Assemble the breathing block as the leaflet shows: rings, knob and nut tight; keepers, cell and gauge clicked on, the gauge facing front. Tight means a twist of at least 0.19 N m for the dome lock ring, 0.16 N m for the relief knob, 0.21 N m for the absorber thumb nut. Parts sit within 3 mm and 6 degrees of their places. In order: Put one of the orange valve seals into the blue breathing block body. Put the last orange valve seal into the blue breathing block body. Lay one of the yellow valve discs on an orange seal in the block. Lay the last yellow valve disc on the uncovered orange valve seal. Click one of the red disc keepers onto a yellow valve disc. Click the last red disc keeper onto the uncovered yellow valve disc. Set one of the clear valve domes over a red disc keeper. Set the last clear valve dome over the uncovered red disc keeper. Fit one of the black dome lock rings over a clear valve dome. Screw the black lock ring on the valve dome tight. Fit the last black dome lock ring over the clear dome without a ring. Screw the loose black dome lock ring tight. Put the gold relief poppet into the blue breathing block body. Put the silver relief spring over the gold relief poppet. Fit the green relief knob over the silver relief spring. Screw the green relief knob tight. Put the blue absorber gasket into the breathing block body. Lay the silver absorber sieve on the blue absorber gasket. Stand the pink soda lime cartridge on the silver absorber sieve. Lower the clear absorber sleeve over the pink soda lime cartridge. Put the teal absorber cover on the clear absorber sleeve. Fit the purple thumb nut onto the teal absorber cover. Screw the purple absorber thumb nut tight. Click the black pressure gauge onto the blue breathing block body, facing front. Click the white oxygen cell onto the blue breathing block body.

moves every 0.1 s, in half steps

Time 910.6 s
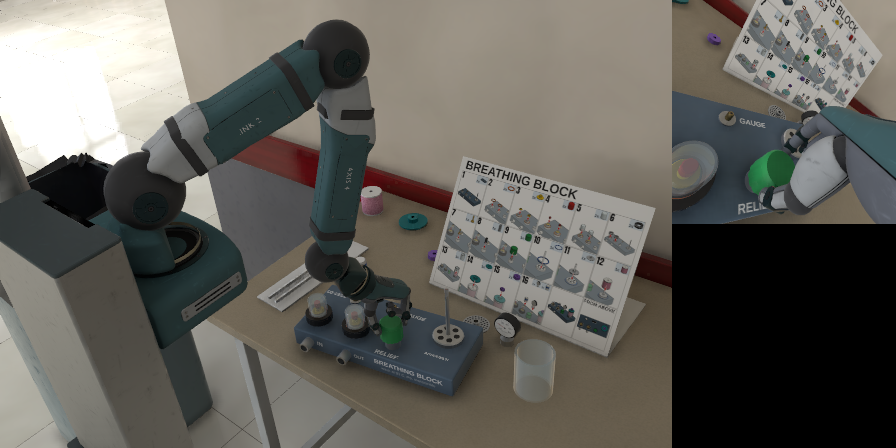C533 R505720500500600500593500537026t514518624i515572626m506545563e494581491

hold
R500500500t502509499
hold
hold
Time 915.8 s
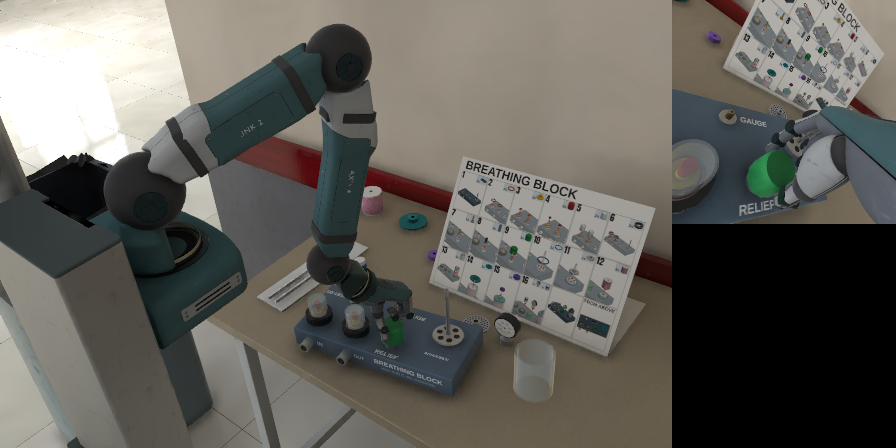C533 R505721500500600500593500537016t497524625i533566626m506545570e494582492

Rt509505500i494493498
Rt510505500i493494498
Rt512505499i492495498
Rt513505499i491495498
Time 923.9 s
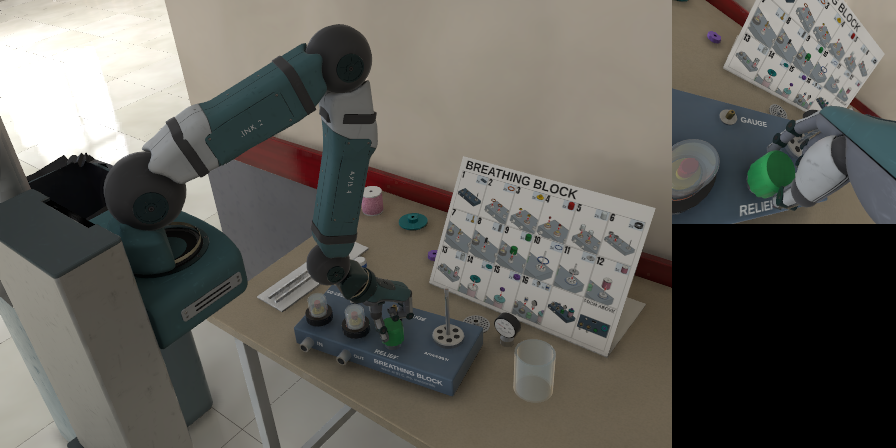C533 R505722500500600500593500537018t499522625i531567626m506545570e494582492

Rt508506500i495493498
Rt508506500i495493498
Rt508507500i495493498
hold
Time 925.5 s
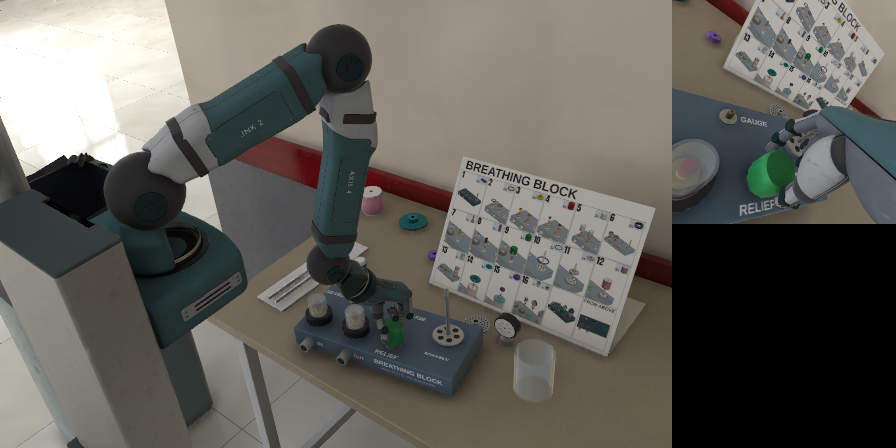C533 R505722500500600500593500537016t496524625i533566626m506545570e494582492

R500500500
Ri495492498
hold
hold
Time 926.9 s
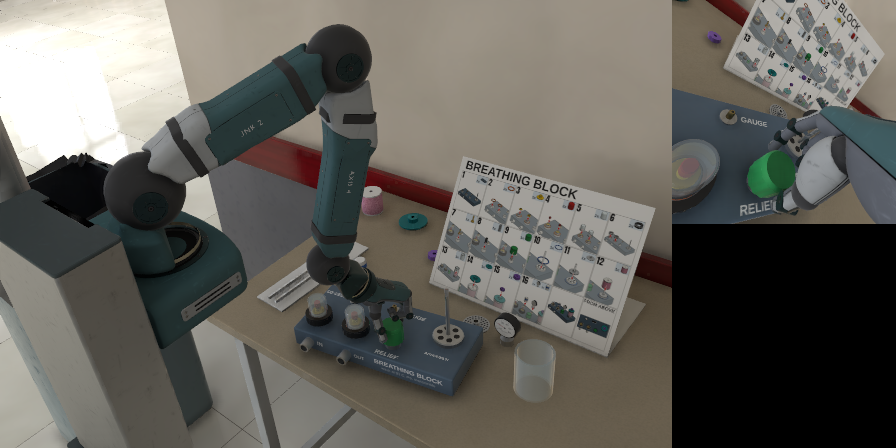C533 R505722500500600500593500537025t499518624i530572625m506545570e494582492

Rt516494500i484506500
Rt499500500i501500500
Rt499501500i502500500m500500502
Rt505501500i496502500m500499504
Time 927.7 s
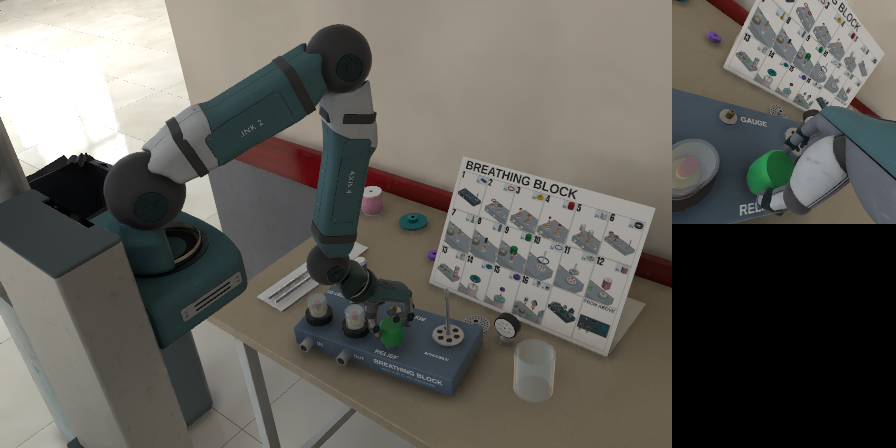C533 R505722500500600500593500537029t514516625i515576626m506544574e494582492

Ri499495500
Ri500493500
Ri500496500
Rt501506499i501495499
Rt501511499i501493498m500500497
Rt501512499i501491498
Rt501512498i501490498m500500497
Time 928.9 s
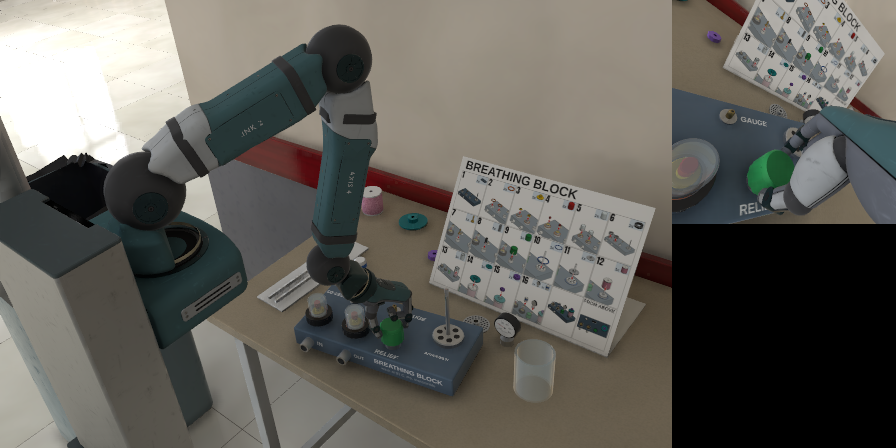C533 R505722500500600500593500537026t514517624i515572625m506544568e495582492

hold
hold
Rm500500497
hold
hold
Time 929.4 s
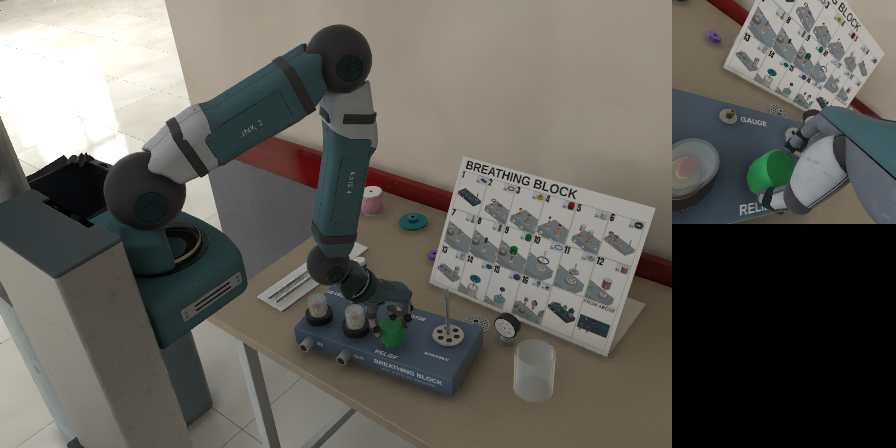C533 R505722500500600500593500537026t514517624i515572625m506544564e495582492

Rm500501499
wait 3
Rt501507499i501494499m500500501
Rt500497500i500503500m500500502
Rt499495500i501505500m500499503
Rt493497500i507503500
Rt486501500i514499500m500500503
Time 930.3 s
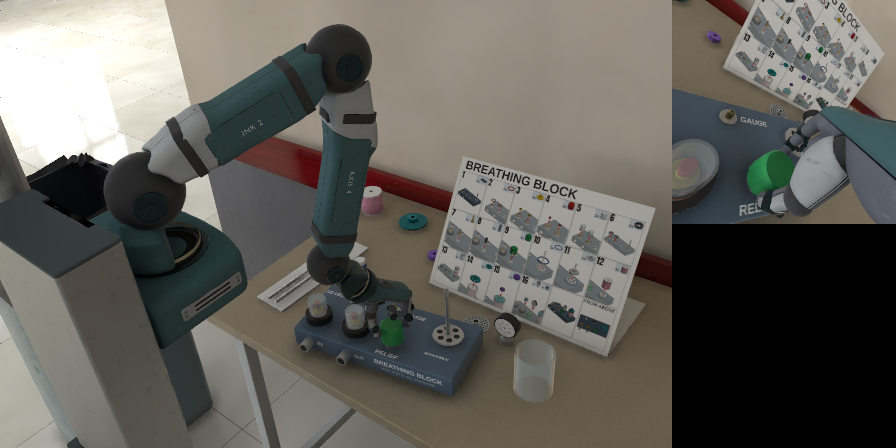C533 R505722500500600500593500537031t514513624i516576625m506544565e494582492

Rt482506500i518494500
Rt486508500i514492500m500500502
Rt494509500i506491499
Rt502512500i497490499m500500501
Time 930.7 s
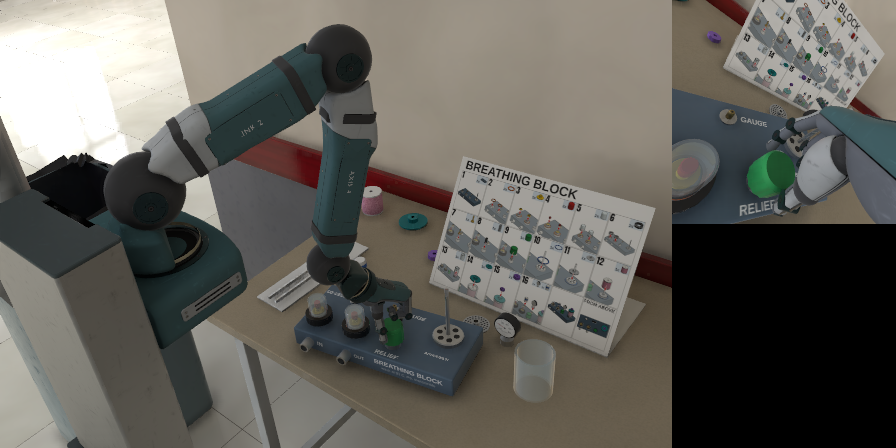C533 R505722500500600500593500537022t495519625i535569626m506544568e494582492

Rt507513500i494488498m500500501
Rt509508500i494491498
Ri494492498
Rt510505500i493493498m500500501
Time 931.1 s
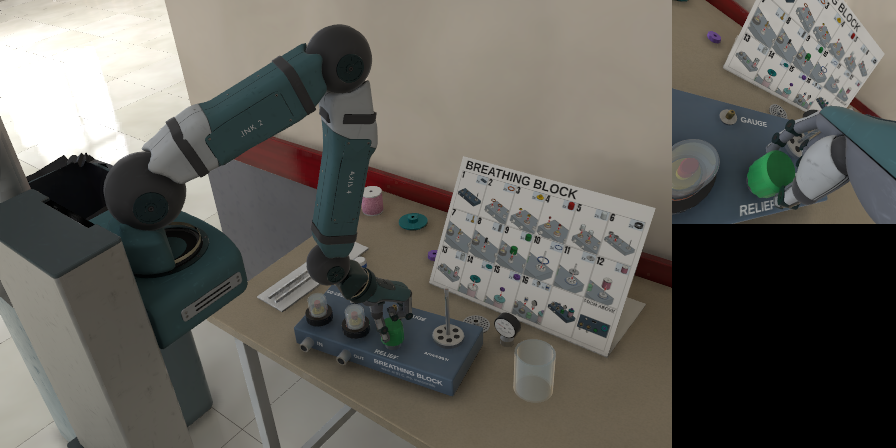C533 R505722500500600500593500537016t497524625i532566625m506544569e494582492

Rt511505500i492494498
Rt513506499i491494497
Rt514507499i491494498
Rt514508499i491493498
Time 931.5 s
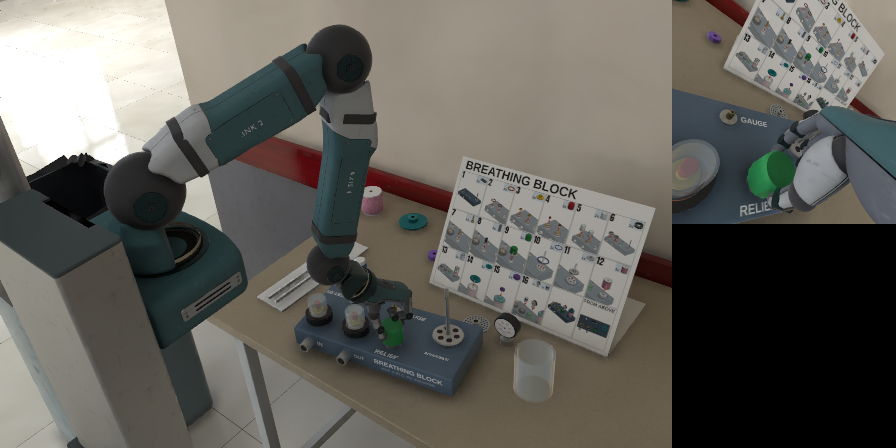C533 R505722500500600500593500537022t503520625i525569625m506544569e494583492

Rt513509498i492491498
Rt511510498i494491498
Rt506499500i496501500
Rt503496500i498504500
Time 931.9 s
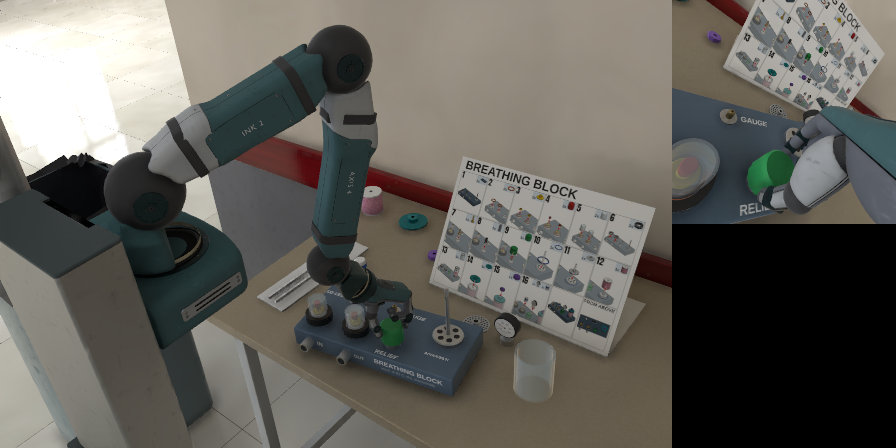C533 R505722500500600500593500537026t515517625i514572625m506544569e495583492

Rt502495500i499505500
Rt496496500i503504500
Rt488499500i511501500
Rt481504500i518496500
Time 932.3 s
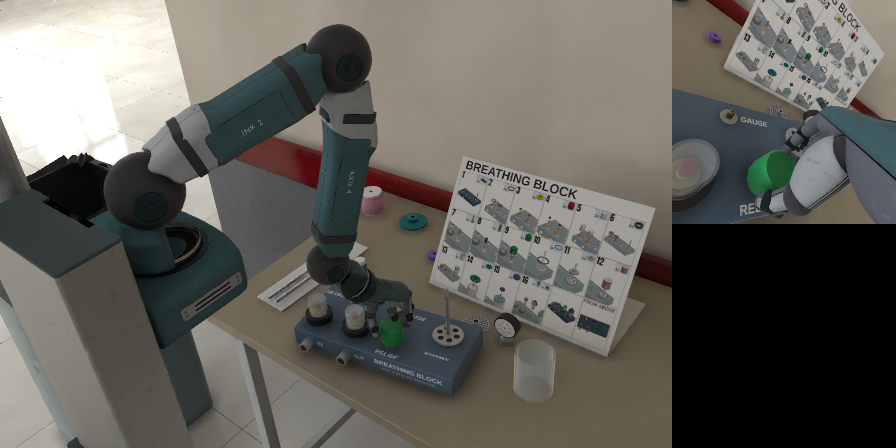C533 R505722500500600500593500537033t512512625i518577626m506544569e494582492

Rt481508499i519492500
Rt489509500i511491500
Rt498511500i501490499
Rt506513500i495488498
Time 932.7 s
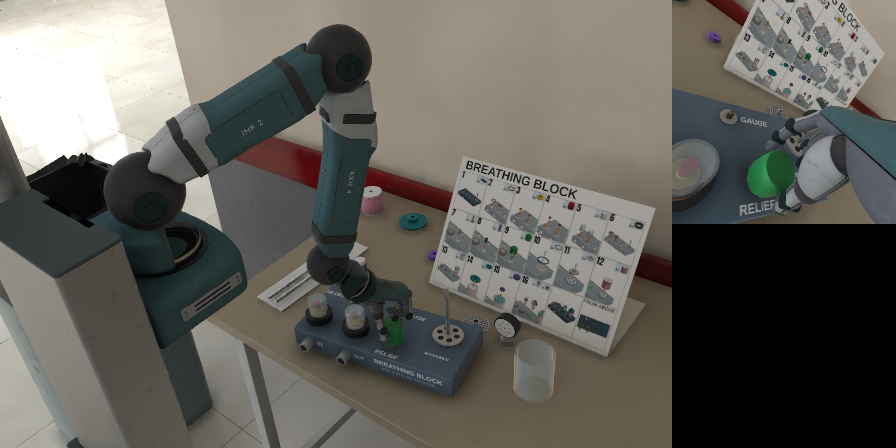C533 R505722500500600500593500537020t495521625i535567626m506544569e494582492

Rt507512500i493489498
Rt509507500i494491498
R500500500t509506500i493492498
Rt511505500i492493498
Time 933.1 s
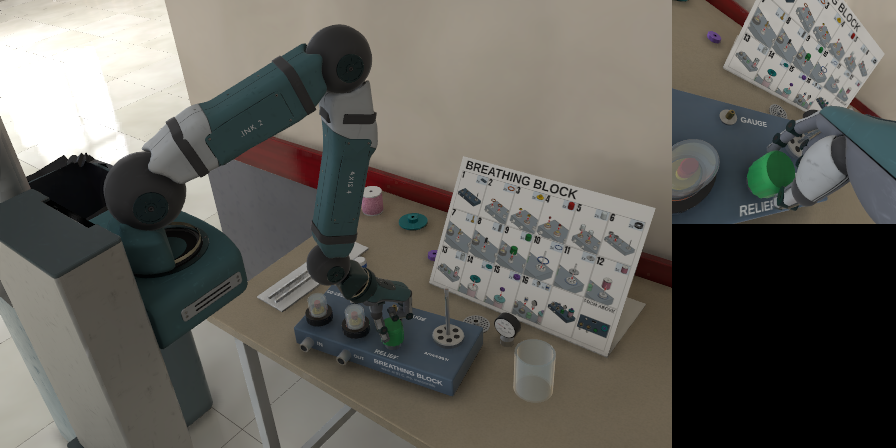C533 R505722500500600500593500537018t498522625i531567626m506544569e494582492

Rt512506499i491494497
Rt514507499i491493497
Rt515508499i491493498
Rt514509499i491491498
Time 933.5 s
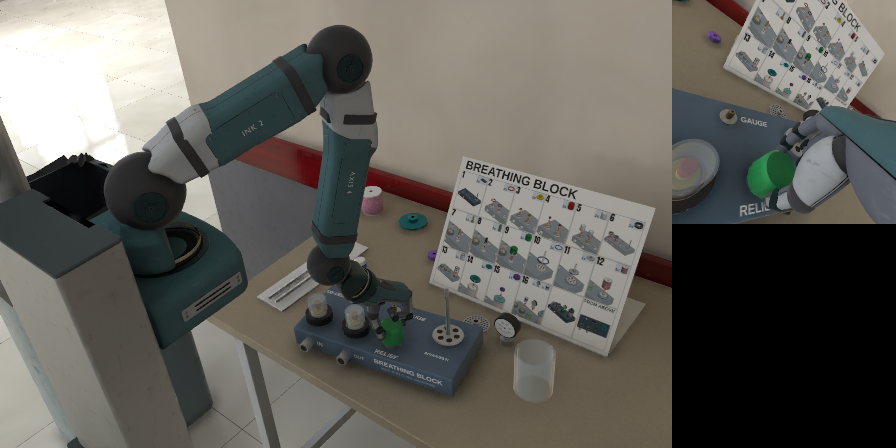C533 R505722500500600500593500537025t507518625i520571626m506544569e495583492

Rt513510498
Rt510511498i497490498
Rt504497500i498502500
Rt503495500i499505500
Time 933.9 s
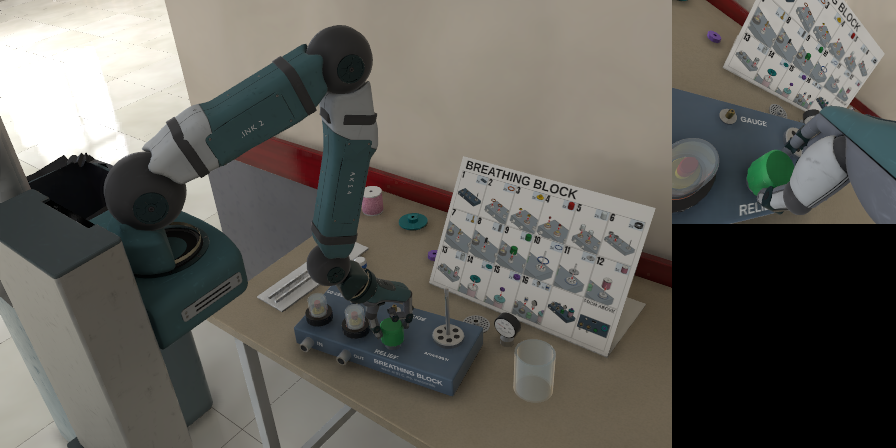C533 R505722500500600500593500537028t515516625i514573626m506544569e495583492

Rt500495500i501505500
Rt492498500i508502500
Rt484502500i516498500
Rt480507500i519493500
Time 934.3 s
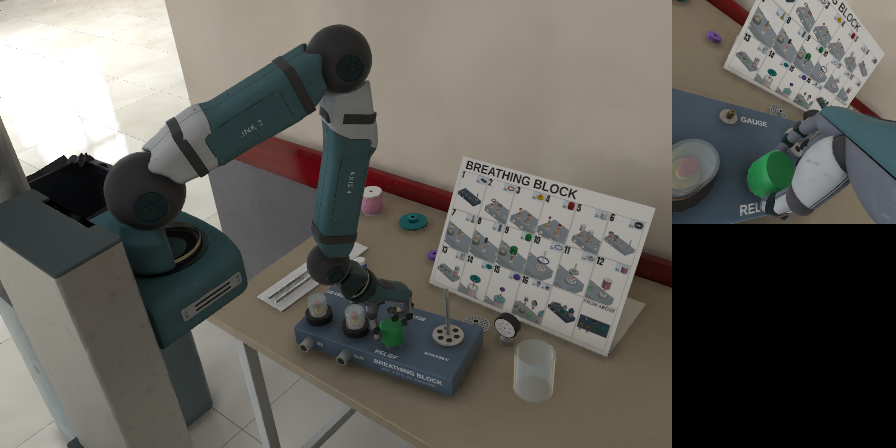C533 R505722500500600500593500537031t505513625i525575626m506544569e494582492

Rt485509500i514492500
Rt495510500i505491499
Rt504513500i497489499
Rt508513500i494488498
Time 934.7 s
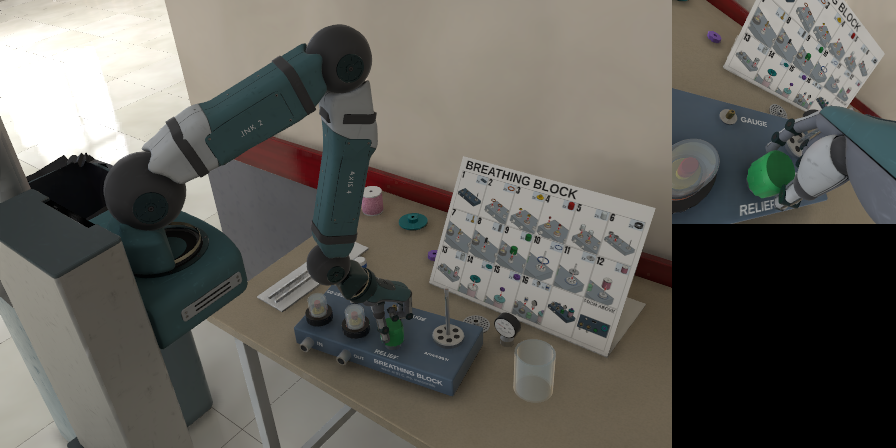C533 R505722500500600500593500537016t496524625i534566625m506544569e494582492

Rt508508500i494491498
Rt509506500i494492498
Rt510505500i493493498
Rt512505500i492494498
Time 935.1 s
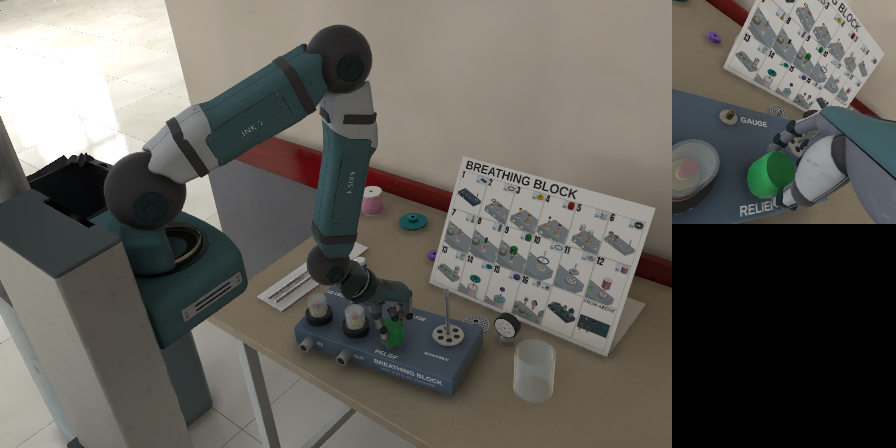C533 R505722500500600500593500537017t499523625i531566626m506544569e494583492

Rt513506499i491494498
Rt513507499i490494498
Rt514508498i491493497
Rt512509498i492492498
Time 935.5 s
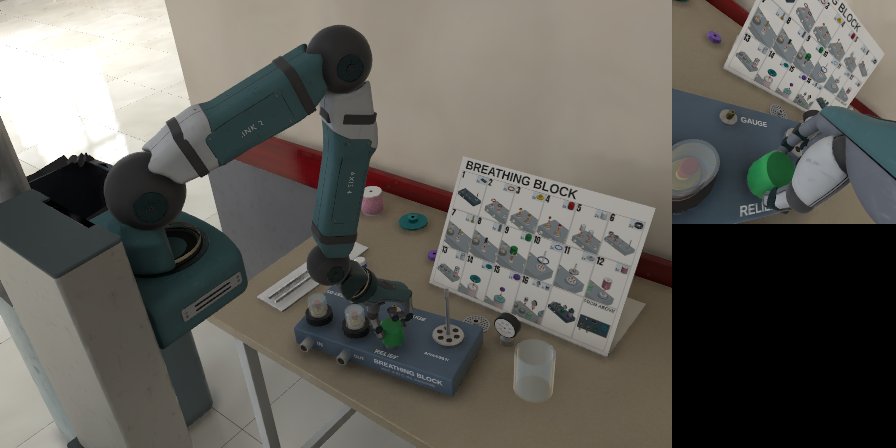C533 R505722500500600500593500537024t508518625i520571626m506544569e495583492

Rt510510498
Rt505498500i497502500
Rt503495500i498505500
Rt501495500i499505500
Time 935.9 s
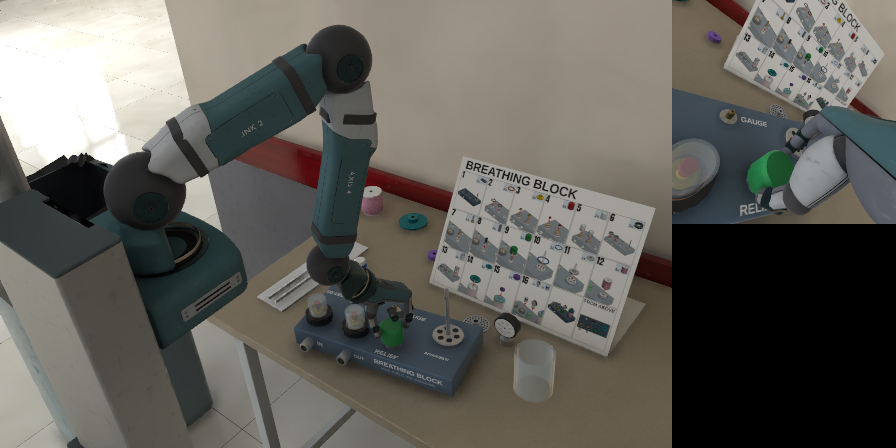C533 R505722500500600500593500537030t516515625i514574625m506544569e495583492

Rt495497500i504503500
Rt486500500i513500500
Rt480505500i519495500
Rt482508500i518493500
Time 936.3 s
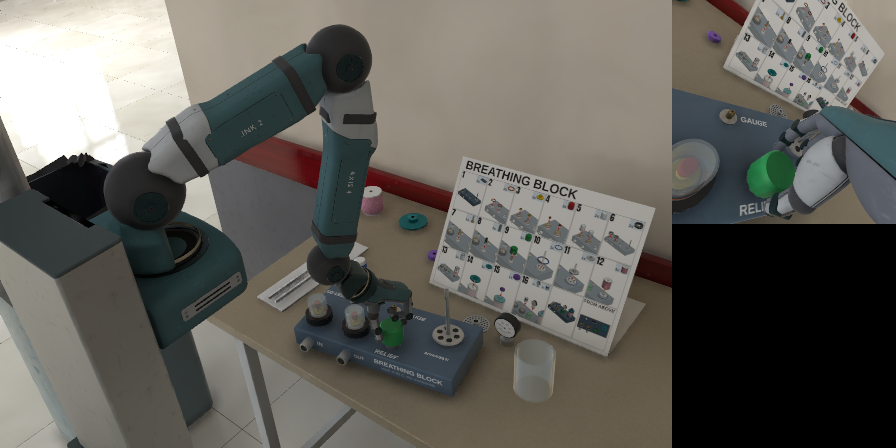C533 R505722500500600500593500537029t500514625i529574626m506544569e494582492

Rt491510500i509491500
Rt501512500i500489499
Rt507513500i494488498
Rt509509501i493490498
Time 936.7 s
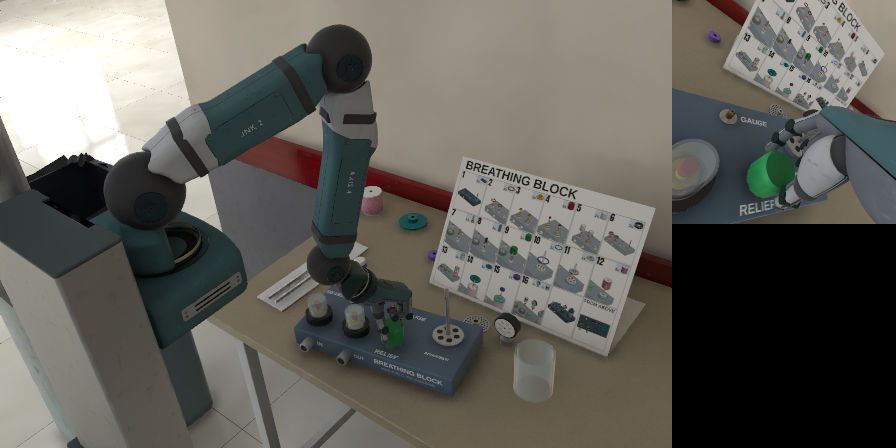C533 R505722500500600500593500537016t496524625i534566626m506544569e495582492

Rt509507500
R500500500t510506500i493492498
Rt511506499i492493497
Rt513506499i491493497
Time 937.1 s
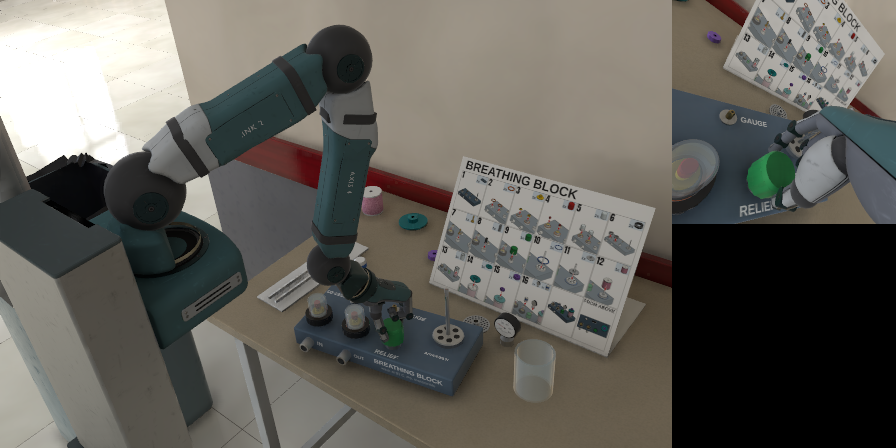C533 R505722500500600500593500537020t500521625i528568626m506544569e495583492

Rt514506499i491493497
Rt514508499i491492498
Rt514509499i492491498
Rt512510498i494490498
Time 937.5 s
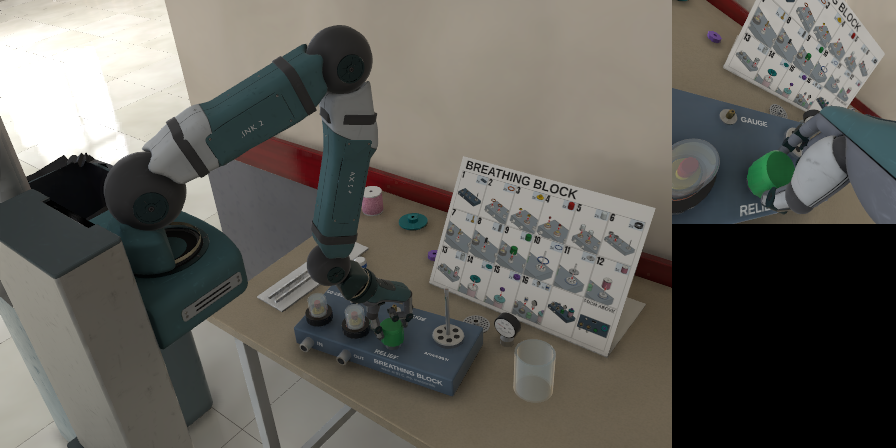C533 R505722500500600500593500537025t512517625i517572626m506544569e495583492

Rt507499500i496501500
Rt504497500i498503500
Rt502495500i499505500
Rt498496500i502504500
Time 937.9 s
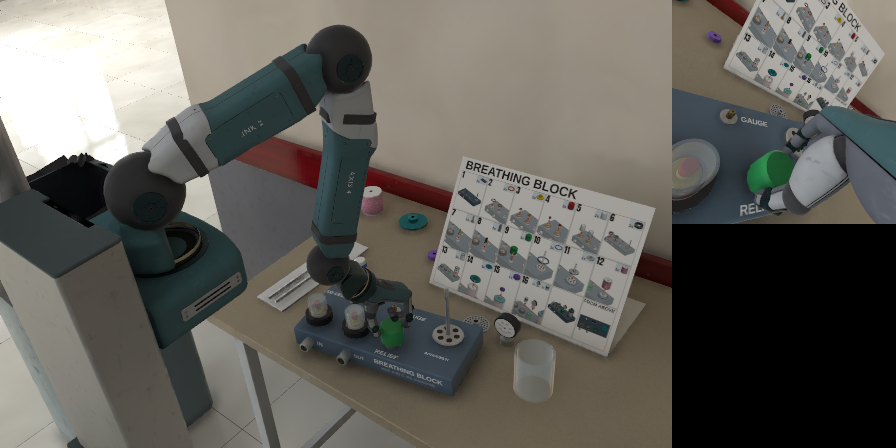C533 R505722500500600500593500537031t516514625i514576626m506544569e495583492

Rt489499500i509501500
Rt482503500i517496500
Rt480507500i519493500
Rt487509500i513492500
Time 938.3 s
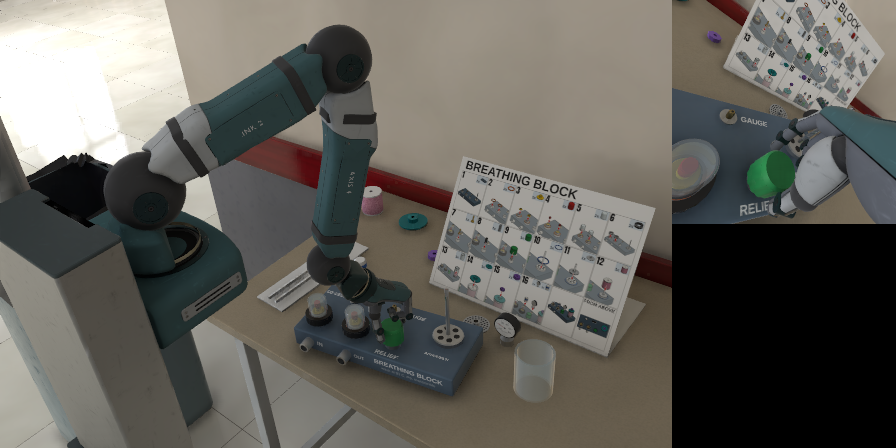C533 R505722500500600500593500537027t497516625i533572626m506544569e495583492

Rt497511500i503490499
Rt505513500i496488498
Rt508513500i493488498
Rt509507500i494492498
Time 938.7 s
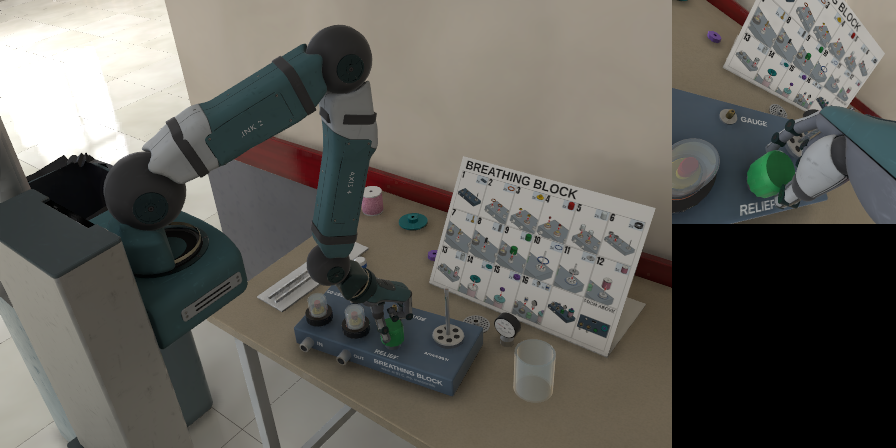C533 R505722500500600500593500537015t496524625i533565625m506544569e495583492

R500500500t509506500i493493498
Rt511505500i493493498
Rt512505500i492494498
Rt513506499i491494498
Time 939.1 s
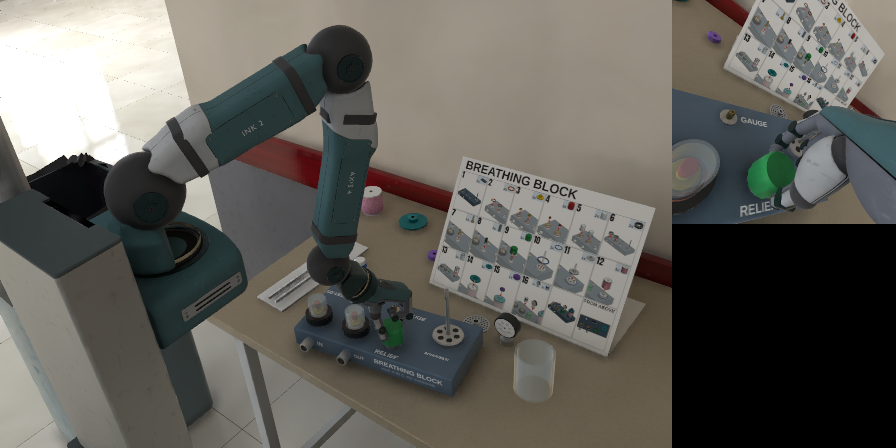C533 R505722500500600500593500537019t501521625i528568626m506544569e495583492

Rt514507499i491493498
Rt513508499i491492498
Rt512509498i493491498
Rt510510498
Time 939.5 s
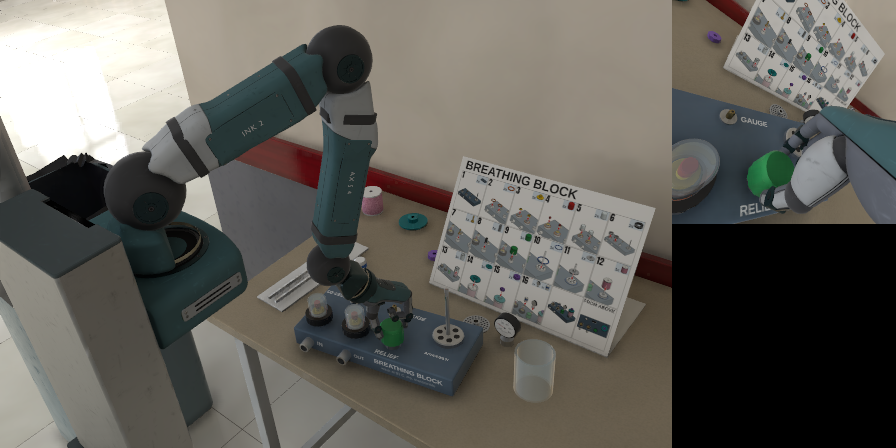C533 R505722500500600500593500537025t513517625i515571626m506544569e495583492

Rt505498500i497503500
Rt503495500i499505500
Rt500495500i499505500
Rt493497500i506503500
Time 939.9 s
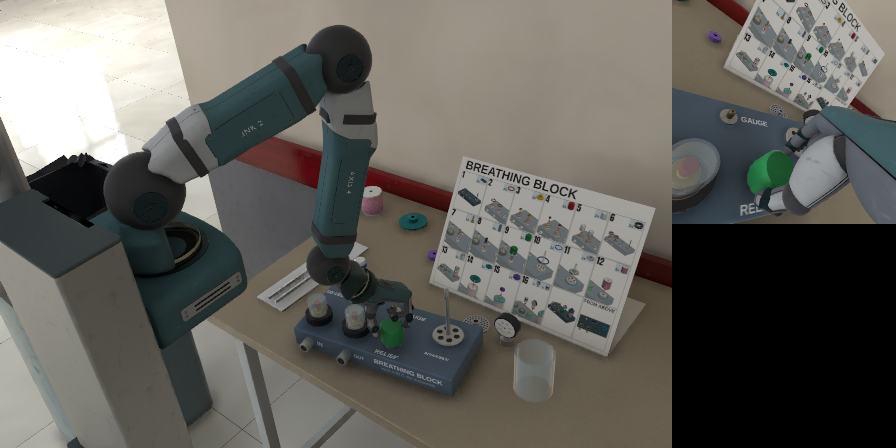C533 R505722500500600500593500537032t516513625i514576626m506544569e495583492

Rt484501500i514499500
Rt480506500i520494500
Rt484509499i516492499
Rt493510499i507491499
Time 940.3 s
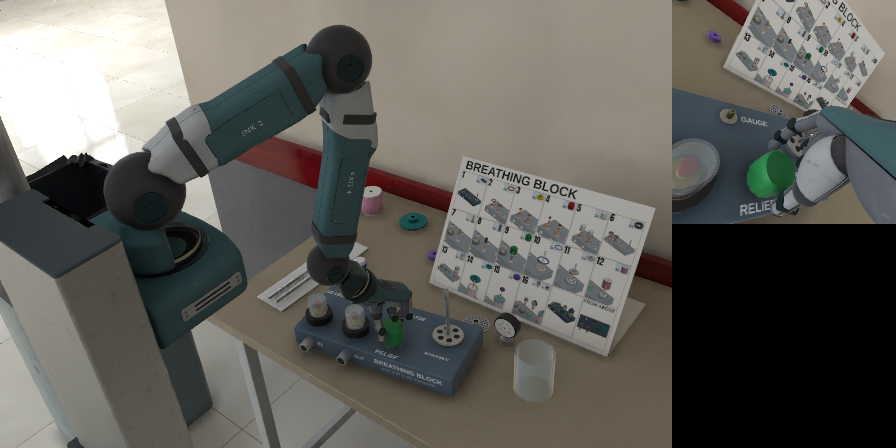C533 R505722500500600500593500537026t497517625i533572626m506544569e495583492

Rt502512500i498489499
Rt507512500i494488498
Rt509508501
Ri494492498
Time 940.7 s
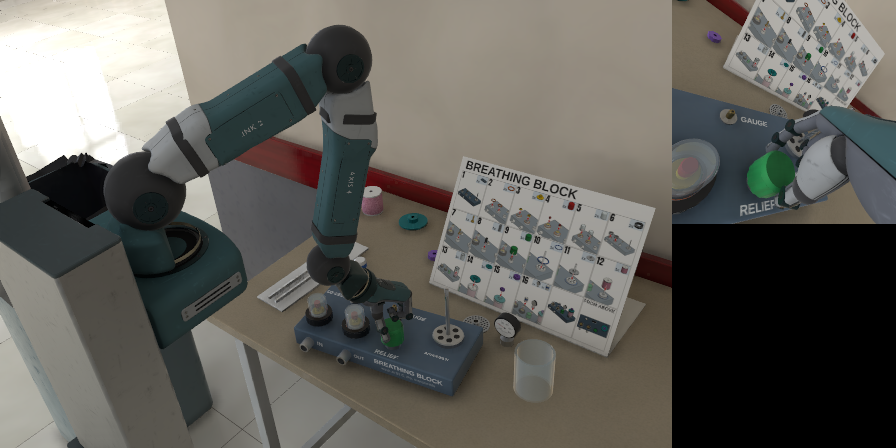C533 R505722500500600500593500537016t497524625i533566625m506544569e495583492

Rt510506500i493493498
Rt511505500i491493498
Rt513506499i490493498
Rt514506499i490493498
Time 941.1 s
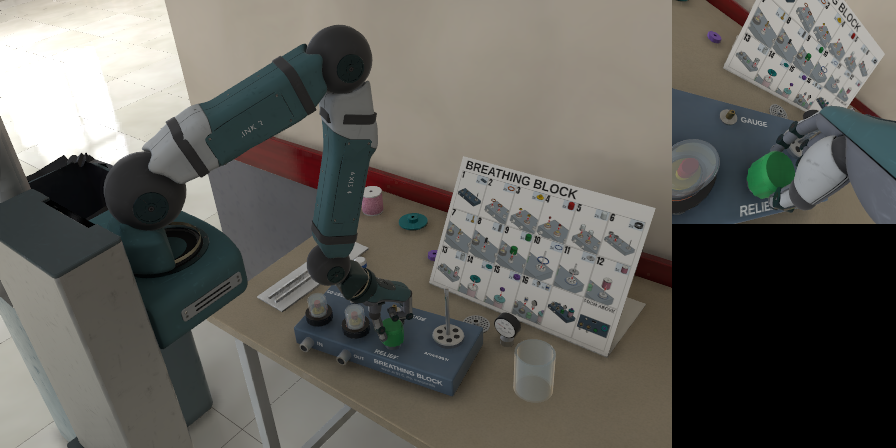C533 R505722500500600500593500537021t502520625i527569626m506544569e495583492

Rt514508498i491492497
Rt513509498i492491497
Rt511510498i495490498
Rt505499500i496501500
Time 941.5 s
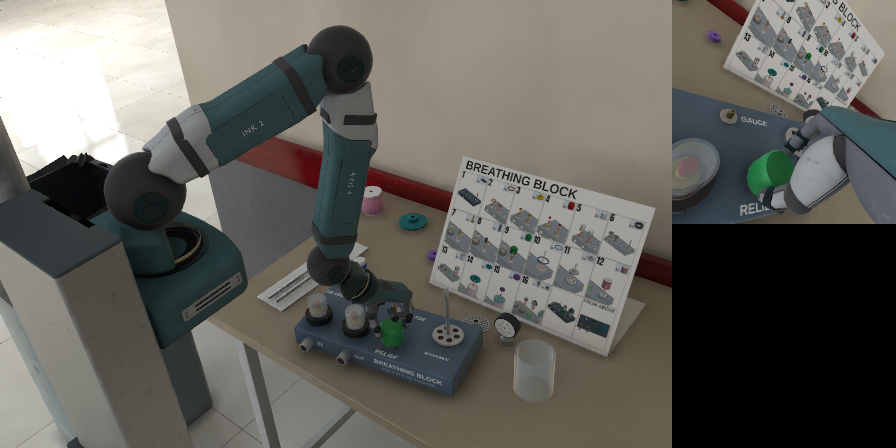C533 R505722500500600500593500537025t515517625i514572625m506544569e495583492

Rt503496500i499504500
Rt501495500i499505500
R500500500t497496500i503504500
Rt488499500i511500500
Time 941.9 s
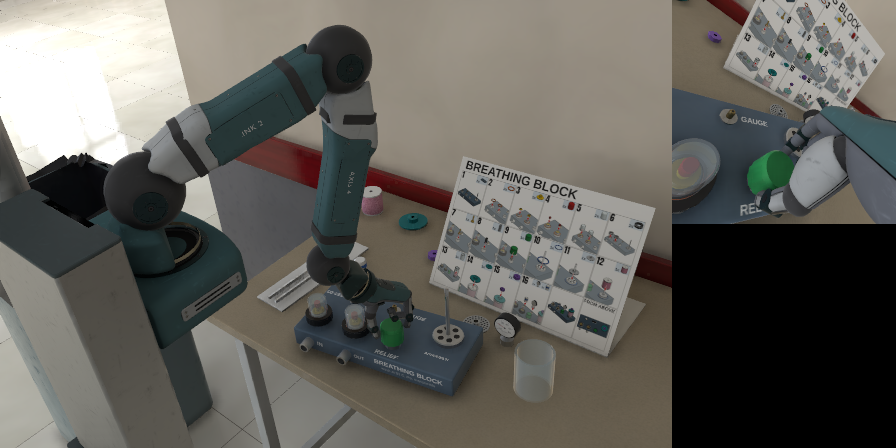C533 R505722500500600500593500537033t514513625i515577626m506544569e495583492

Rt481504500i518496500
Rt481508500i519492500
Rt489509500i511492500
Rt499511500i502490499
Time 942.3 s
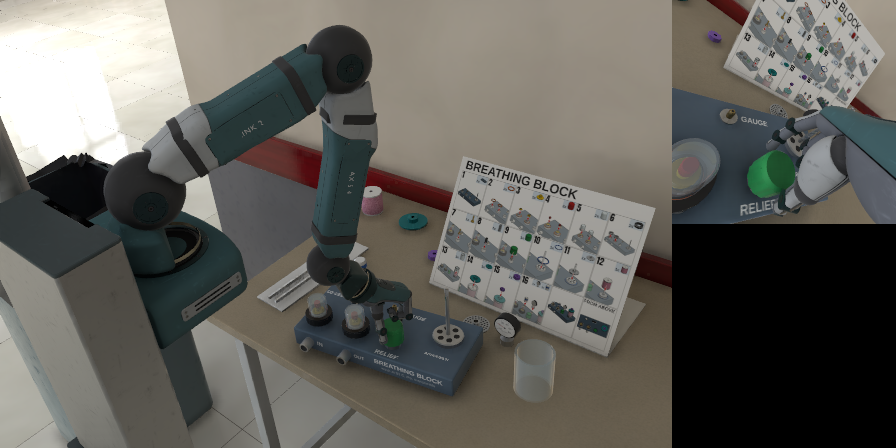C533 R505722500500600500593500537022t494519625i535569626m506544569e495583492

Rt506513500i495488498
Rt507512500i493488498
Rt509507500i494492498
Rt509506500i493493498
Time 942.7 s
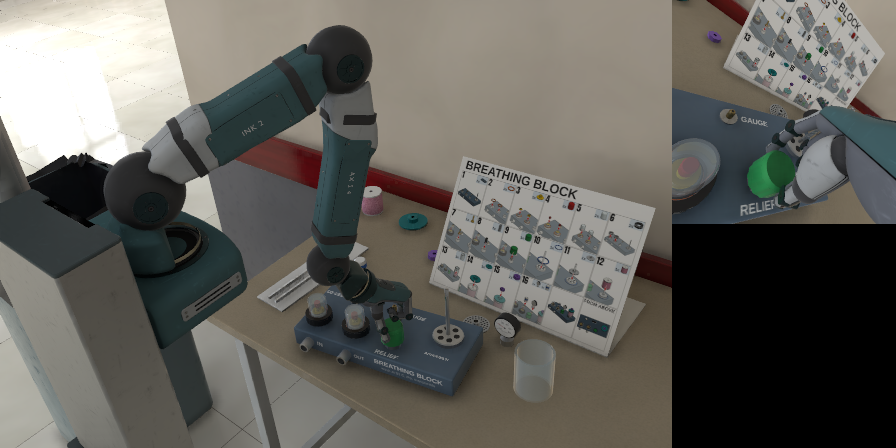C533 R505722500500600500593500537016t497524625i532566626m506544569e495583492

Rt511505500i492493498
Rt512506499i491494497
Rt513506499i490494498
Rt514507499i491493498
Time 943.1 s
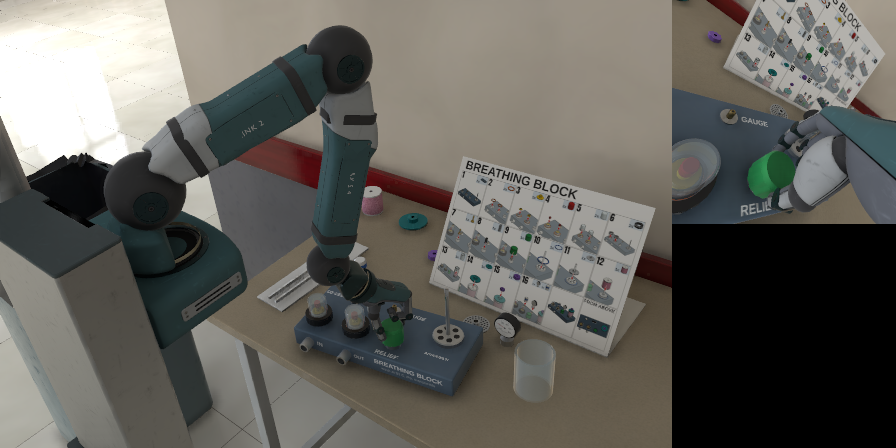C533 R505722500500600500593500537023t505519625i523570626m506544569e495583492

Rt513509499i491492498
Rt512510498
hold
Rt504498499i498503500
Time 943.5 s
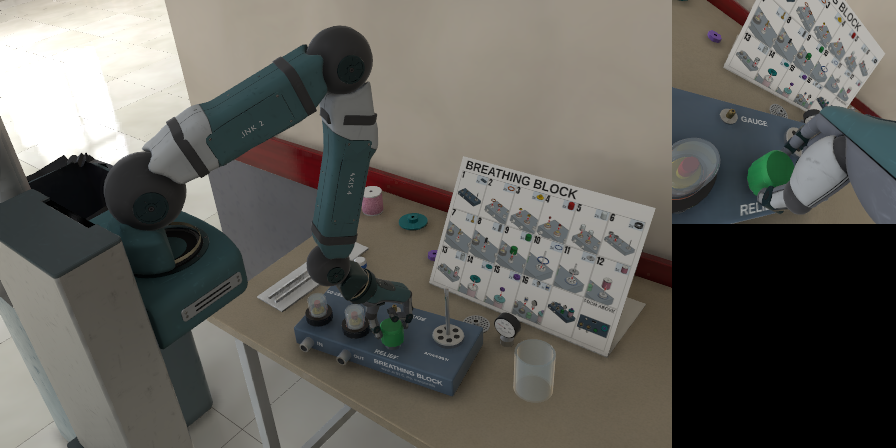C533 R505722500500600500593500537026t515517625i515572625m506544569e495583492

Rt502495500i498505500
Rt499495500i500505500
Rt491498500i507502500
Rt483502500i516498500
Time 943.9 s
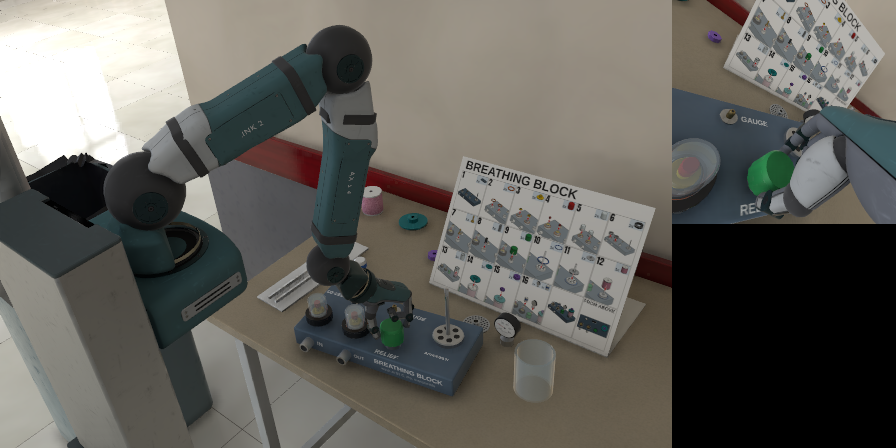C533 R505722500500600500593500537033t511512625i518576626m506544569e495583492

Rt480507500i520493500
Rt485509500i514492500
Rt495511500i505491499
Rt504513500i497489498
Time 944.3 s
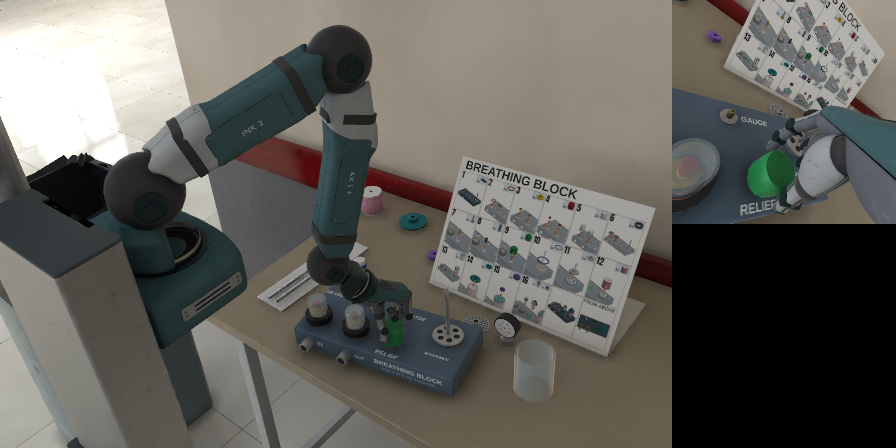C533 R505722500500600500593500537019t495522625i534567625m506544569e495583492

Rt508513500i494488498
Rt509507500i494491498
R500500500t509506500
Rt511505500i493493498
